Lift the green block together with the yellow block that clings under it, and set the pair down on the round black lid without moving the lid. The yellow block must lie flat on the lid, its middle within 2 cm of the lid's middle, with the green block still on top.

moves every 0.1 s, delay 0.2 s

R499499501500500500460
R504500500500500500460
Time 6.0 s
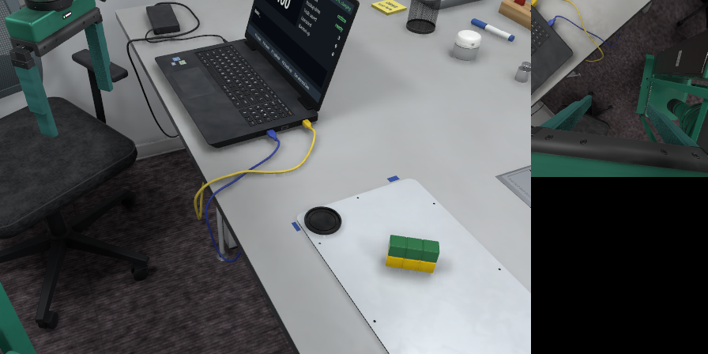C541 R429617426500600500461500408128e442515339

R512500498500499500460
R524500494
R536500491500498500460
R545500489500498500475
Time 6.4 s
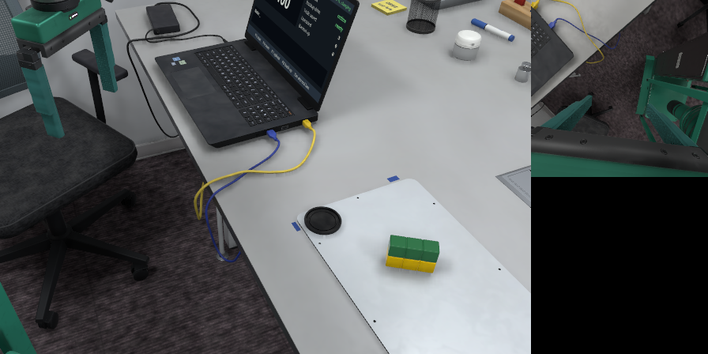C541 R434617425500600500462500408095e444514337

R551500488
R551500487500498500500
R553500487
R552501487499498499500
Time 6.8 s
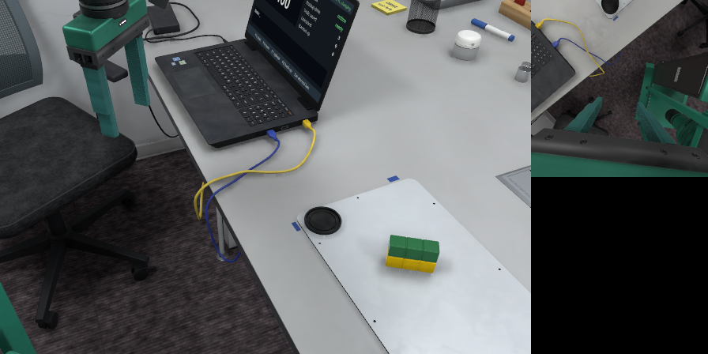C541 R454618419500600501464500407070e451512330

R552502487499498499500
R552502487500498500500
R554502487500498500500
R552502487
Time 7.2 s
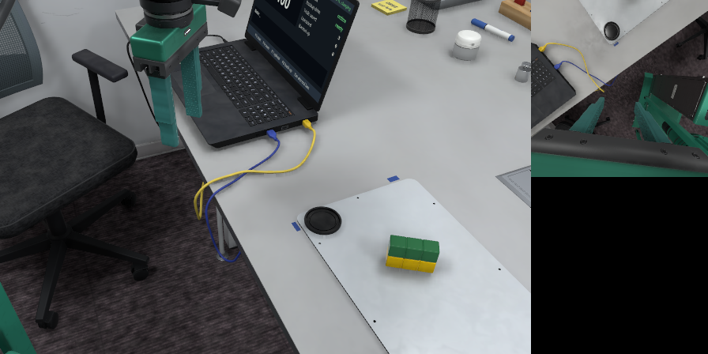C541 R474618414500600500467500406070e455512327

R553503486500498499500
R553504486
R552505487500498500500
R552506487500498500500
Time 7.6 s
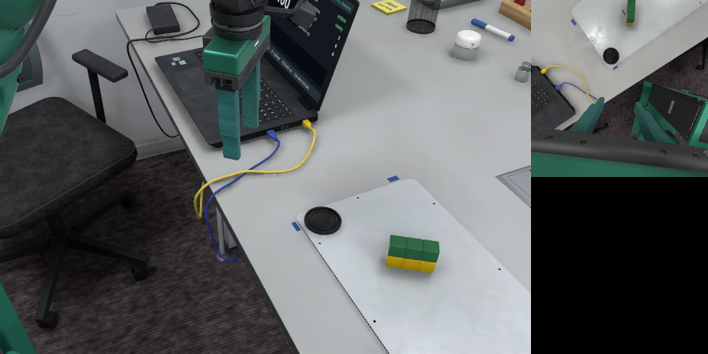C541 R496619409500600500470500405070e461513323

R551506488500498499500
R551506487
R553508486500498499500
R552510487
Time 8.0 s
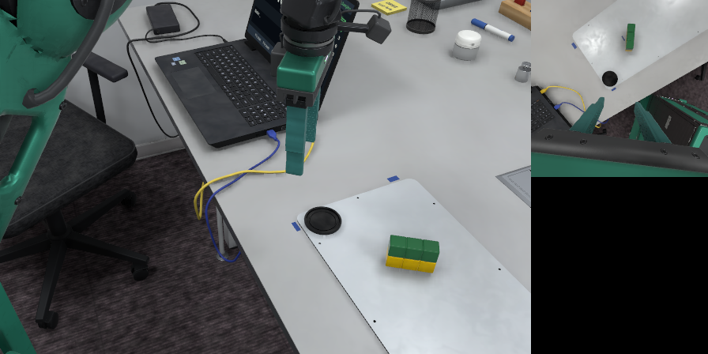C541 R521623402500600500472500404070e470518324

R550512488500498500500
R551514487
R549516487500498499500
R541518489500498499500
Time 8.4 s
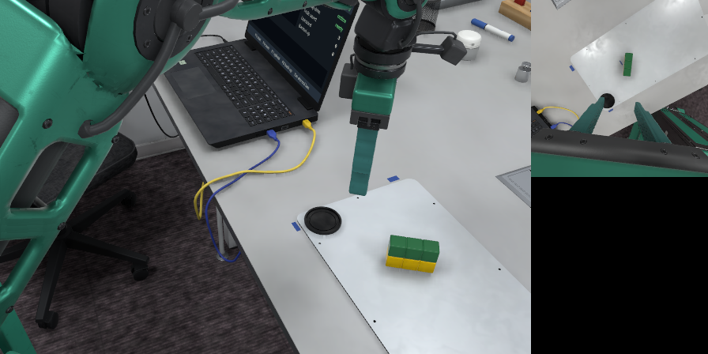C541 R541627397499600500475500403070e477523325

R535520491500498499500
R524517494
R515513496500499499500
R507508499
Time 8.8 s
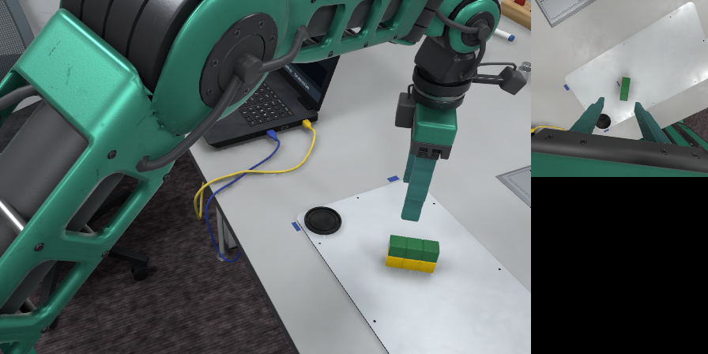C541 R559636392500600500477500403070e487533328

R502504500
hold
hold
hold
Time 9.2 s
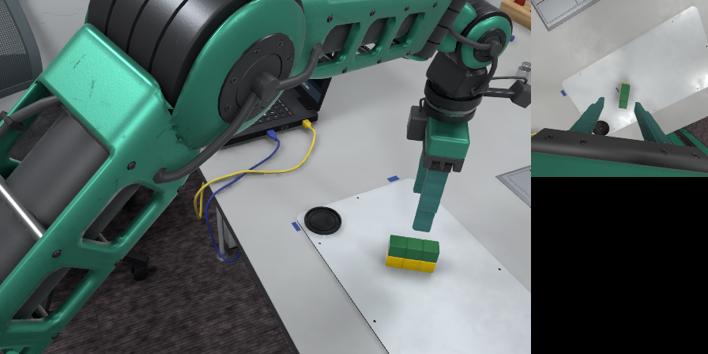C541 R561638392500600500478500402070e488535328

hold
hold
R497498501
hold
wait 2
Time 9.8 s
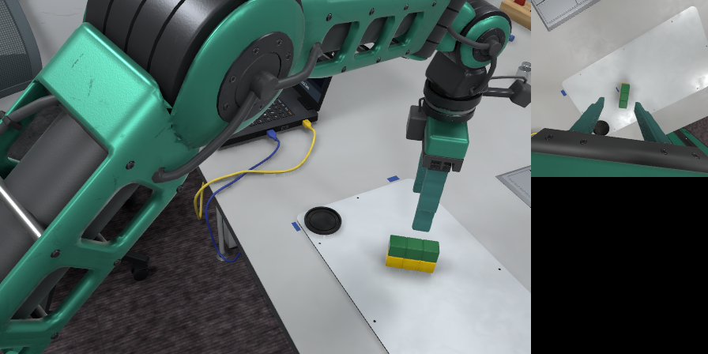C541 R561638392500600500478500402070e488535328

R499504497500499500500
R499510494500498500500
R499518493500498500500
R498525494500498501500
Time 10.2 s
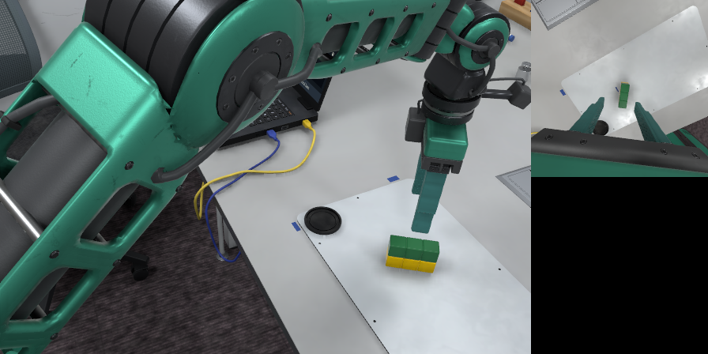C541 R561639391500600500479500402070e488534328

R499529495
R499527497
R499524498
R499520499
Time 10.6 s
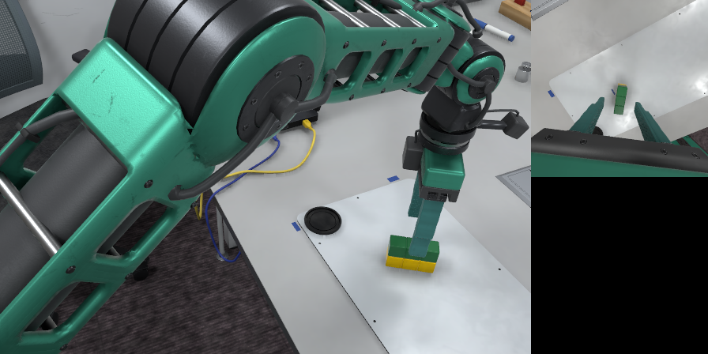C541 R560651389499600500481500402070e492538326

R499514500
R499509500
R499504500
hold
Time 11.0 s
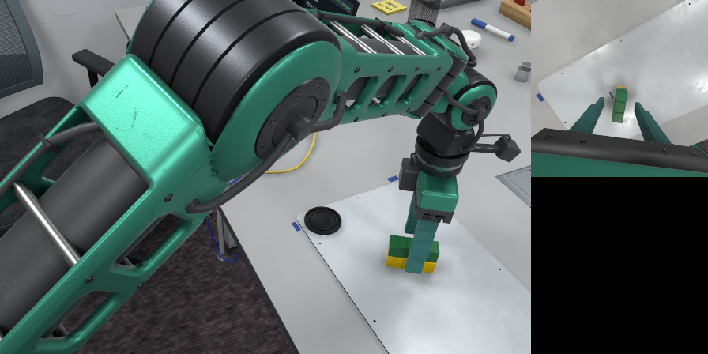C541 R561658388499600500481500402070e494540327

R499499501
hold
R499499501500500499460
R499499500500500499460
R498499500500500500460
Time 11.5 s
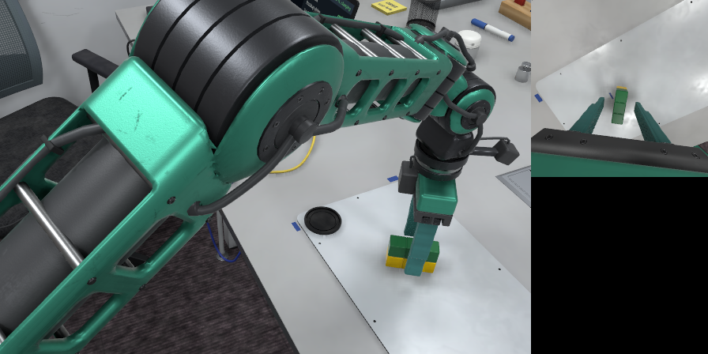C541 R561658388499600500481500402070e494540327

R499500500
R499500501500500500460
R499499500500500500483
hold
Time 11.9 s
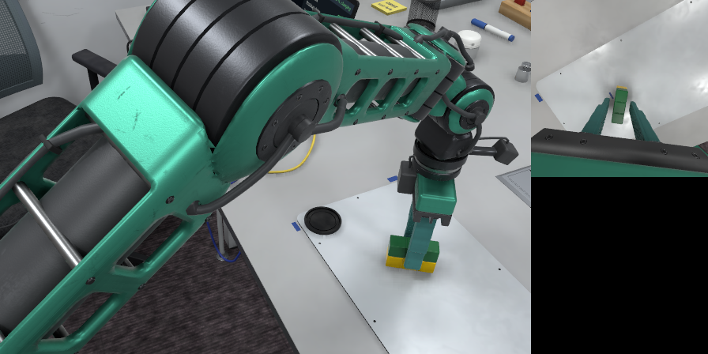C541 R561658388500600500481500402030e494540327

hold
hold
R499495501
R499490501
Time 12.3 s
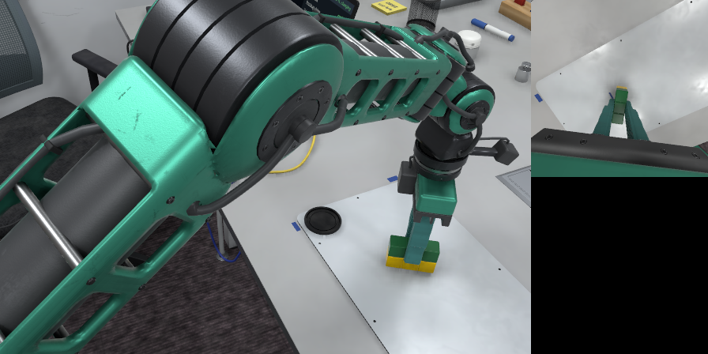C541 R560658388500600500481500402024e494540326

R498484501
R496481502
R495482503
R495487503
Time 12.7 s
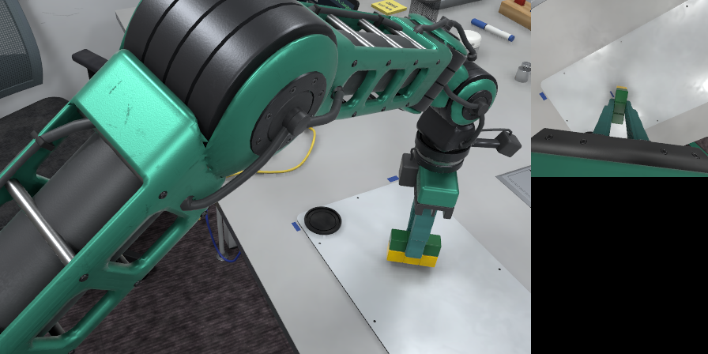C541 R560654388500600500481500402024e493539326

R497493502
R498497501
hold
hold
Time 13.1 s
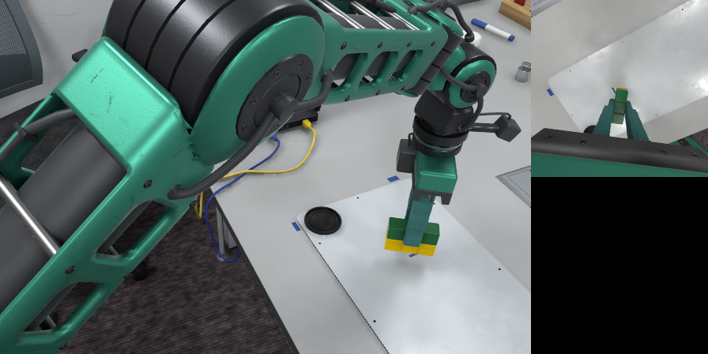C541 R559650389500600500481500402024e491536326

R495499504
R489498508
R481497513
R475497517
R467497524
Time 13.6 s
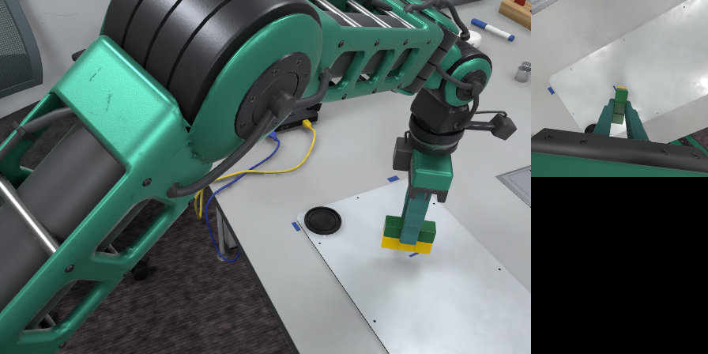C541 R556649391500600500481500402024e490535327

R462497527
R461498528
R464500526
R467503524
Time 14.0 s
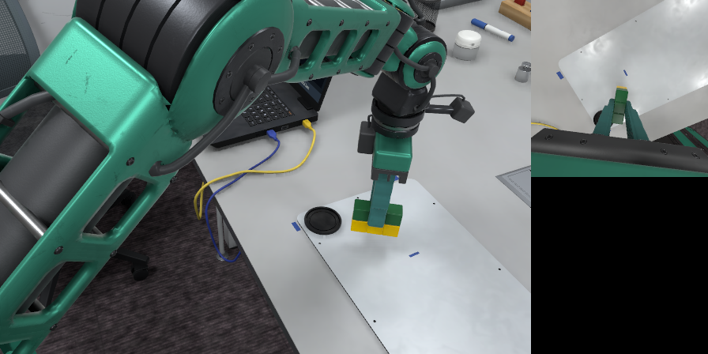C541 R544648400500600500481500402024e486534330

R472506520
R480511514
R487514509
R494514504
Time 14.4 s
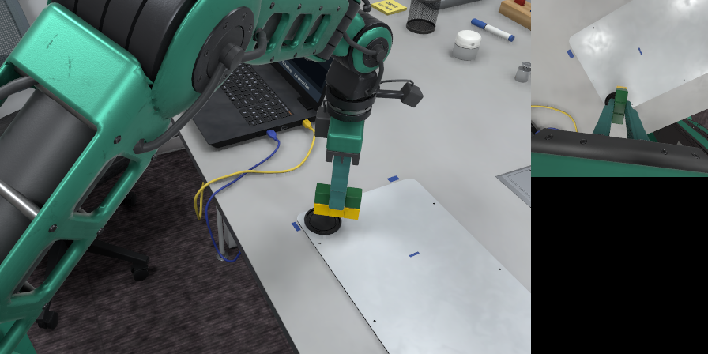C541 R531650410500600500481500402024e481534335

R498510501
R499507500
R499504500
hold
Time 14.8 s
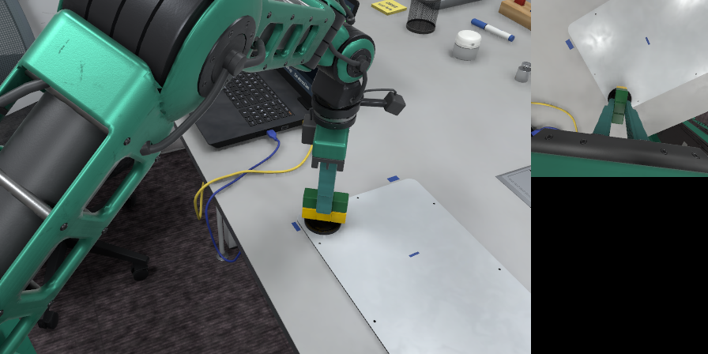C541 R528656412500600500481500402024e482536337

hold
hold
R499500501
R499501501
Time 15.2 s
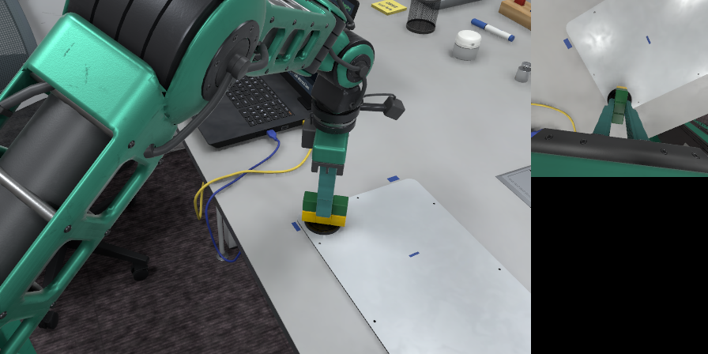C541 R528657412500600500481500402024e482537337

R499501500
R499499500
hold
hold
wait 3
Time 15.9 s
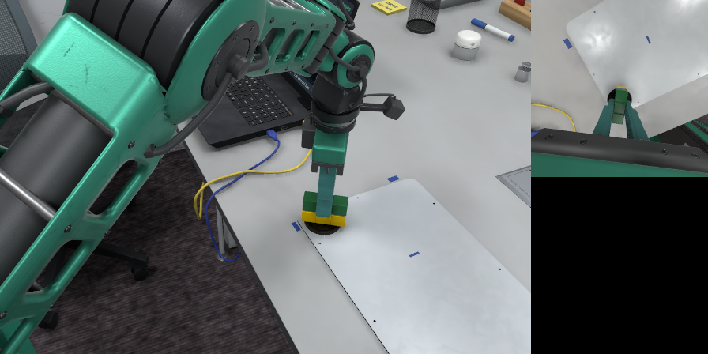C541 R528657412500600500481500402024e482537337

R499499500500500500531
hold
hold
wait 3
R499496501
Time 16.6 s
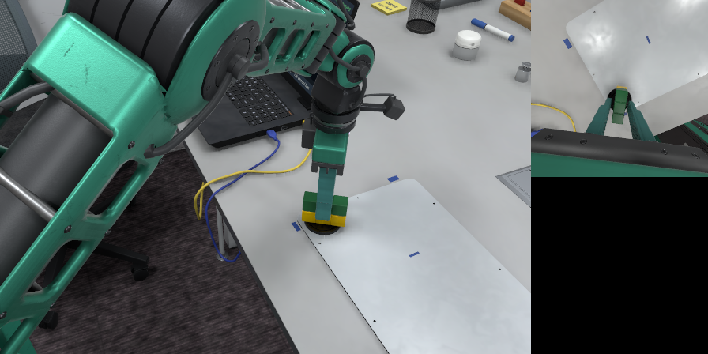C541 R528657412500600500481500402055e482537337

R499489501
R499477500
R500466500
R500461501
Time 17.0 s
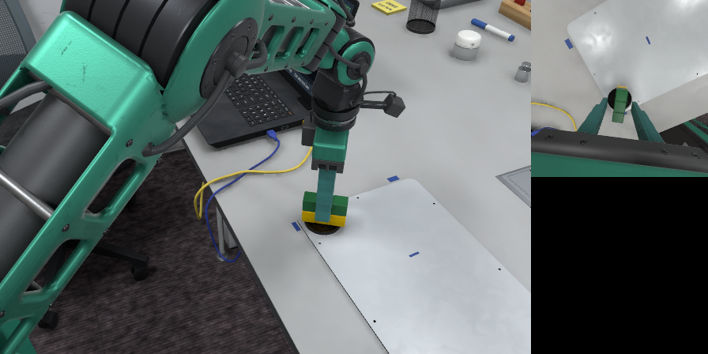C541 R528654412499600500481500402055e481535336

R499464500
R499470500
R499478500
R499487501
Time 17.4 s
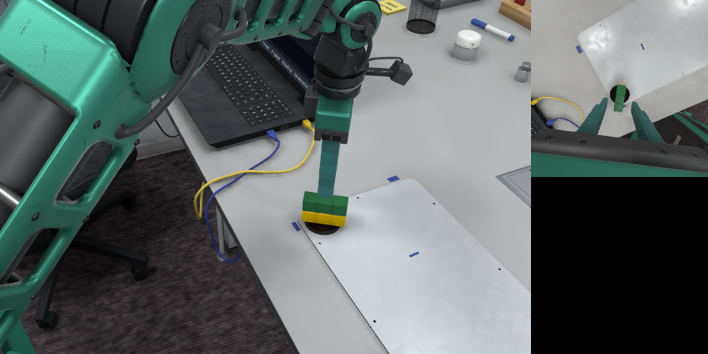C541 R528639412500600500481500402055e476529335

hold
hold
hold
hold
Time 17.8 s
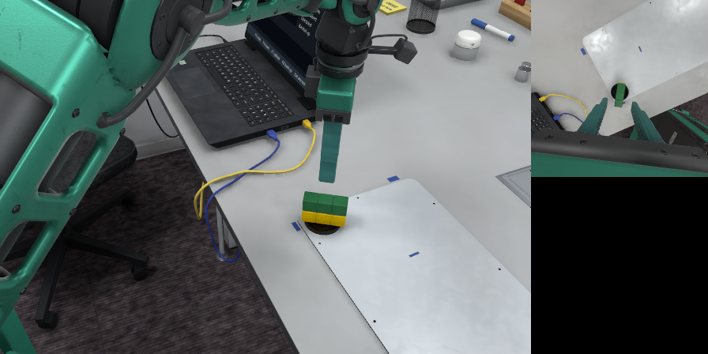C541 R528634412500600500481500402055e475528335

hold
hold
hold
hold
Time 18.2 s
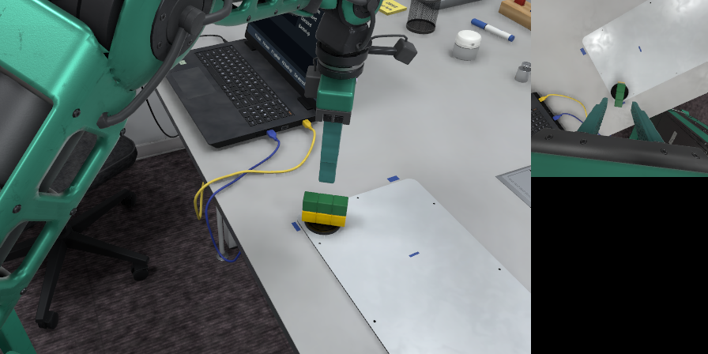C541 R528634412500600500481500402055e475528335

hold
hold
hold
hold
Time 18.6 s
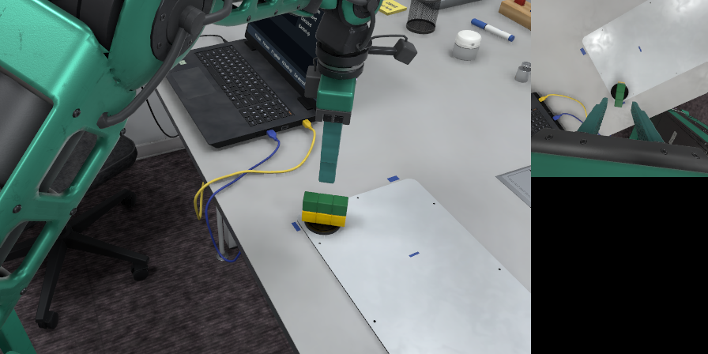C541 R528634412500600500481500402055e475528335

done
